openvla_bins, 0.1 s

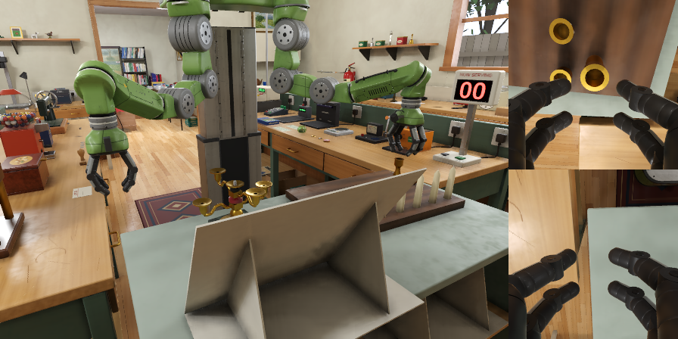R -349 42 780, 2 94 33, 89 -17 42, 29, tips 18 -23 147, 18 22 147, -18 22 147, -18 -22 147. L 531 -70 1098, 2 94 33, -48 -28 83, 42, tips 18 29 147, 18 -29 147, -18 -29 147, -18 29 147. Base. Camera 1321, -2 -94 -33

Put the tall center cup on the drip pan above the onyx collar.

128 128 128 128 128 128 60 128 128 128 128 128 128 128 128 128 128 128 128 127 130 129 128 128 128 85 128 128 128 128 128 128 128 128 128 128 128 128 128 128 128
